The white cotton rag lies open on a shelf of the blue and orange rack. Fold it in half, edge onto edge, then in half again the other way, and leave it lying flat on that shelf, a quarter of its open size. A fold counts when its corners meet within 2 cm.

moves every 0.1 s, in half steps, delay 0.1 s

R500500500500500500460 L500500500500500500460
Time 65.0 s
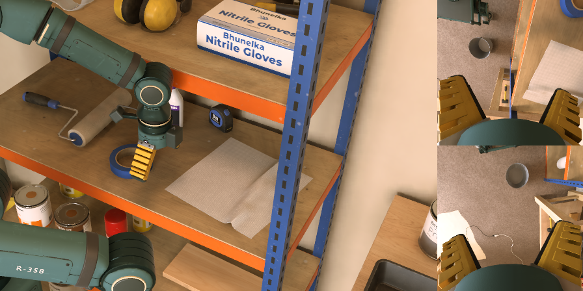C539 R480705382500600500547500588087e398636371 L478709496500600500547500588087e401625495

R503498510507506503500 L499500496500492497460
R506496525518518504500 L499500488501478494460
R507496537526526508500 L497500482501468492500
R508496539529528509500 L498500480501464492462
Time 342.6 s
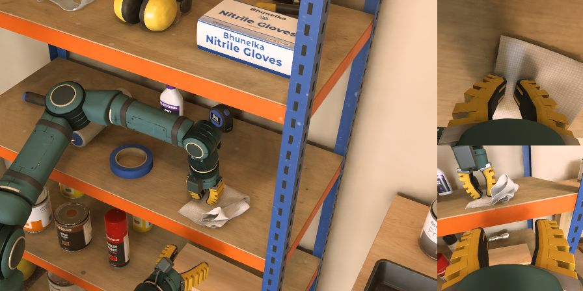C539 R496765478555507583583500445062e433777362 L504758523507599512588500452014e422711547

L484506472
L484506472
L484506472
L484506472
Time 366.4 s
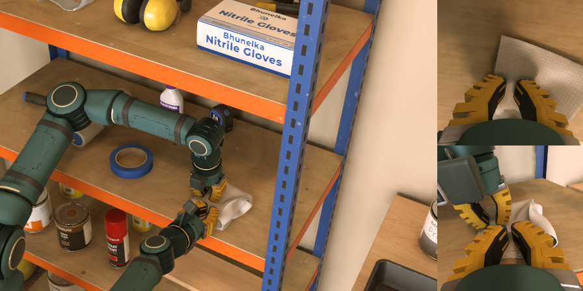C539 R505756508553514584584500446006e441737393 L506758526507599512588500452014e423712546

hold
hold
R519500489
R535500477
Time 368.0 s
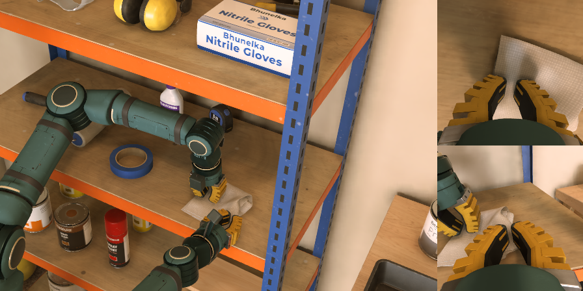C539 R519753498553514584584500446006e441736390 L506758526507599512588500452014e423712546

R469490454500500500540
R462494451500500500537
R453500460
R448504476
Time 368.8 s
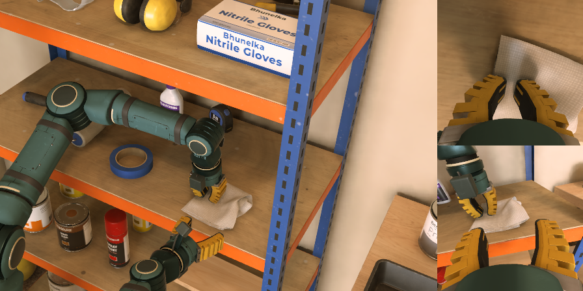C539 R501753488554514583584500446062e439733371 L506758526507599512588500452014e423712546

hold
hold
L500482500
L500462497500500500522
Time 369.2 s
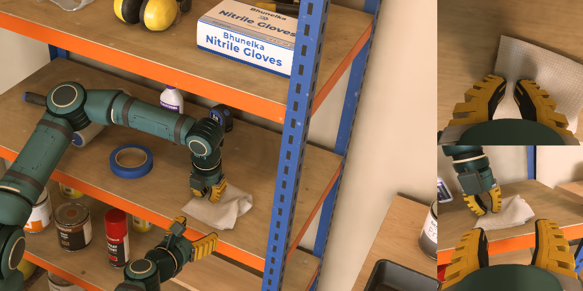C539 R500753488553514583584500446062e439733371 L506757526506599512588500452014e423711546

L504452485
L507456468
R500500500 L512468445e524484482
L516480427e536488479
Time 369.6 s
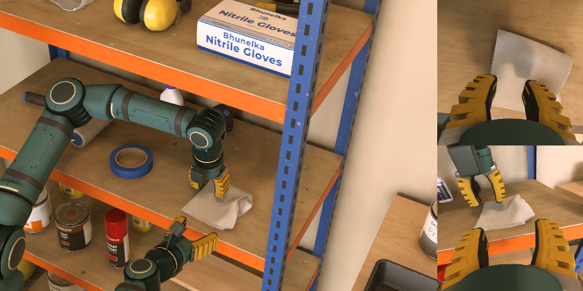C539 R500753488553514583584500446062e439733371 L507749520507599512588500452039e425707543

L527490421e547494473
L538498426
L546504434
L548508440
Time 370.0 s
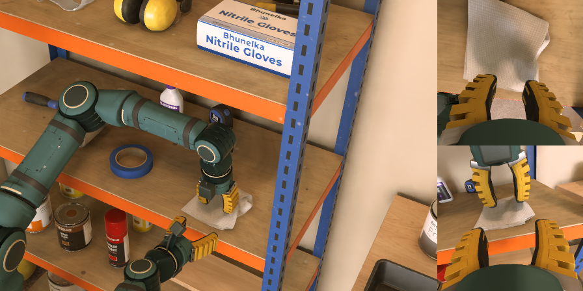C539 R500753488553514583584500446062e439733371 L514748505506599512588500452039e436706537

L537516459
L519522479
L507528493e511520505
L500530497
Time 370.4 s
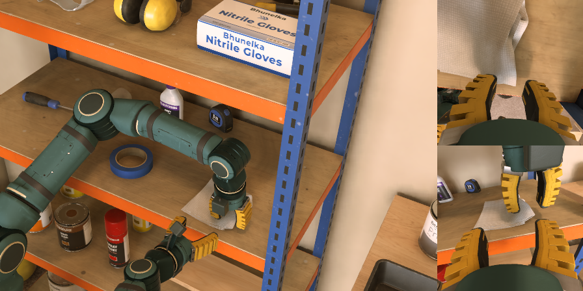C539 R500753488553514583584500446062e439733371 L519751499506599513588500452039e442707533

L500532500
L498530501500500500487
L498520501
L497508502500500500473
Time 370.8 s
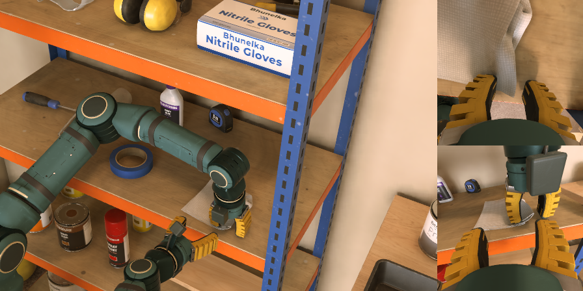C539 R500753488553514583584500446062e439733371 L519758499506599512588500452039e443711535

L495500504
L494500502500500500461
L494500502
L495500504
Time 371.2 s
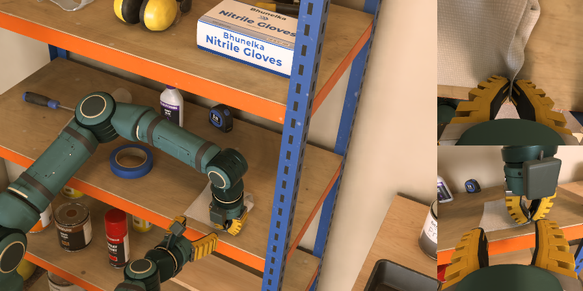C539 R500753488553514583584500446062e439733371 L518758499506599512588500452002e442710535

L495500504
L497502502
L497502502
L497500502
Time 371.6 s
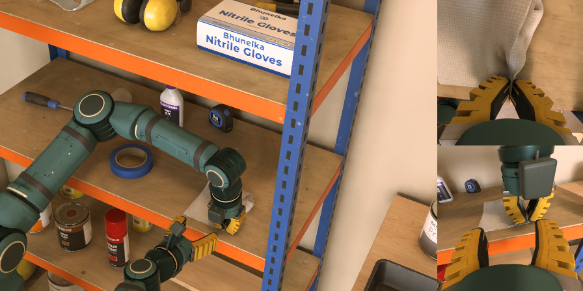C539 R500753488553514583584500446062e439733371 L517758499506599512588500452001e441710536

L498490504
L496480505
L496474508
L494474509
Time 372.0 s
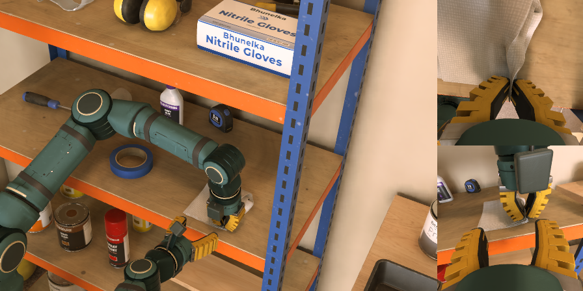C539 R500753488553514583584500446062e439733371 L516754501507599512588500452001e439708536

L495476511e492496503
L494478512
L492478513
L491478514
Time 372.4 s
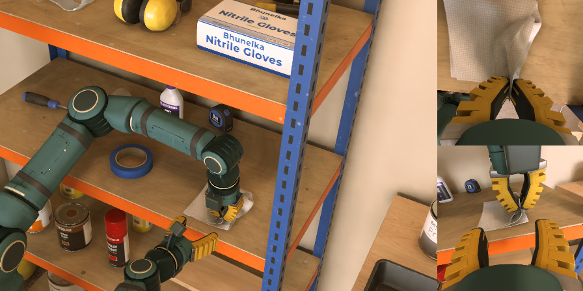C539 R500753488553514583584500446062e439733371 L515750503506599512588500452001e437707536

L492478516
L492480516
L494488509
hold
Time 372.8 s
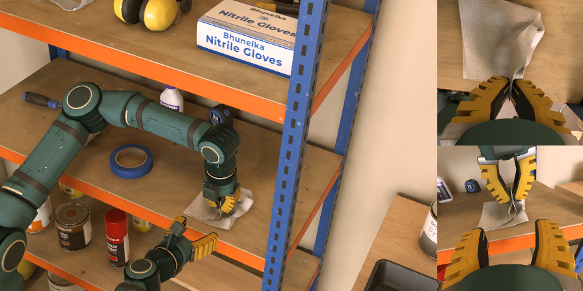C539 R500753488553514583584500446062e439733371 L514746506506599512588500452001e435705537

L500500500
hold
hold
hold
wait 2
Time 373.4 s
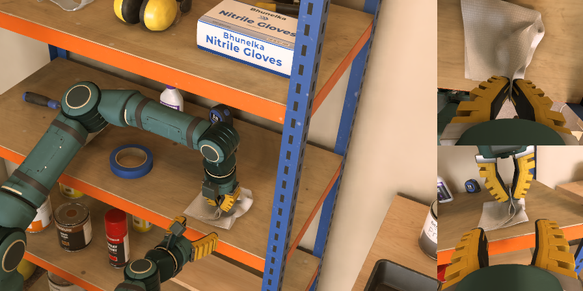C539 R500753488553514583584500446062e439733371 L513746506506599512588500452001e435705537

hold
hold
hold
hold
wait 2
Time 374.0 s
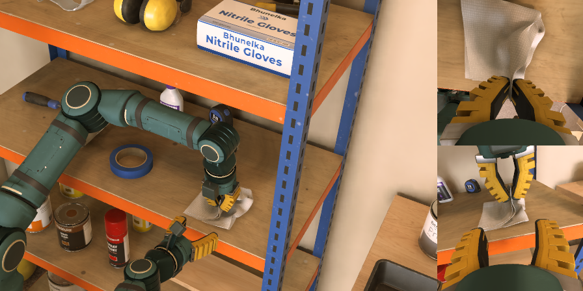C539 R500753488553514583584500446062e439733371 L513746506506599512588500452001e435705537

hold
hold
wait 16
R514500502498496501464 L496496505
R528500504495492504500 L492492513
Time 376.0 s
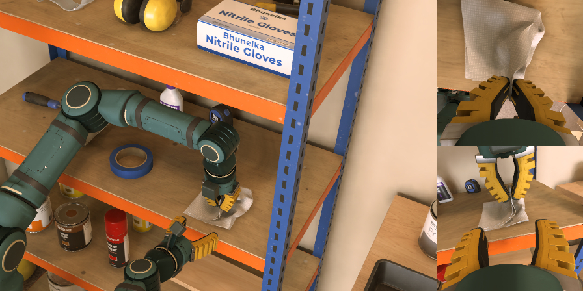C539 R501753488553514584585500447062e439733372 L513745506506599512588500452001e434704537

R536500506494488505500 L490492517
R535502507494488505500 L489492518
R534502510494490502500 L489490515
R532502514496494501500 L489490515
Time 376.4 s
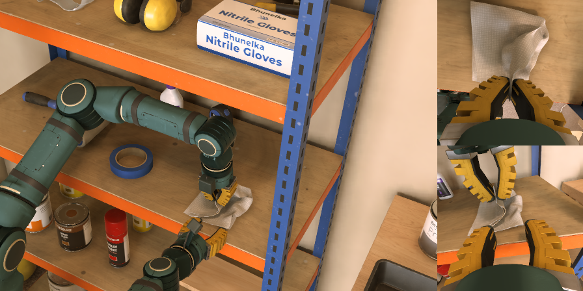C539 R508753490545519587589500454028e440730378 L511743510507599512588500452001e431703538

R528500522497496502500 L489492515
R525502531 L491492514
R524502537 L494494509
R523502538
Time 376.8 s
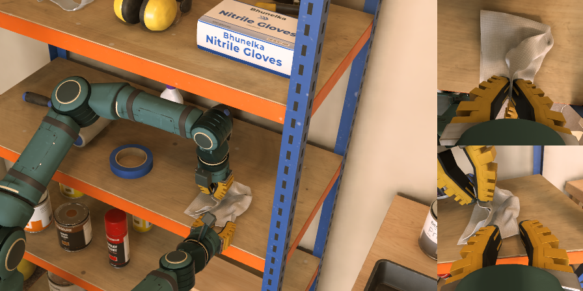C539 R513753495543521588590500456028e440730385 L509742512507599512588500452001e429703539

R523502535
R519504533
R514506522
R507512513
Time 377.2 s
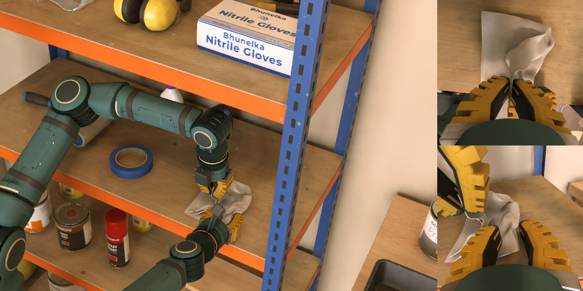C539 R518754502543521588590500456028e440732397 L509742512506599512588500452001e429702539

R504516505
R500516503
R498510501
hold
